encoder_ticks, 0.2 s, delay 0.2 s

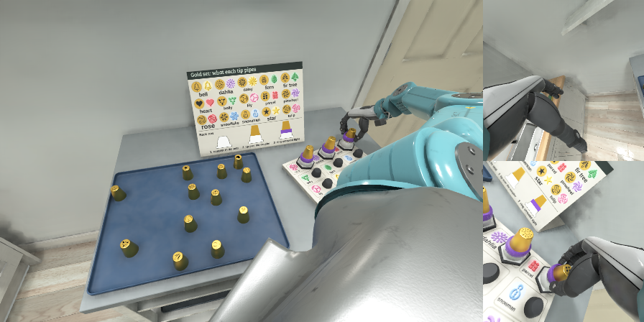R joints 123 110 -139 43 135 -45 -62, 174 -807 895, -1 0 -100, 92 -39 -1, 37, tips 15 20 124, 22 72 125, 4 72 125. L joints 123 26 -53 65 67 -115 31, 521 226 1426, 0 0 -100, -100 0 0, 96, tips 15 12 123, 21 -106 124, 4 -106 125. Torso joints 348. Base. Head -52 46. Camera 104 -63 1405, 43 -55 -72, -79 -62 0
3453,3296,468,2532,3581,1539,1345,37,15,20,124,22,72,125,4,72,125,3452,2341,1442,2784,2809,737,2401,96,15,12,123,21,-106,124,4,-106,125,348,0,0,2048,1456,2572

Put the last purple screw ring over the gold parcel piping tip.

3494,3309,471,2527,3532,1527,1356,23,17,37,121,21,60,122,4,66,123,3459,2337,1442,2776,2808,735,2397,96,15,12,123,21,-106,124,4,-106,125,345,0,0,2048,1457,2572
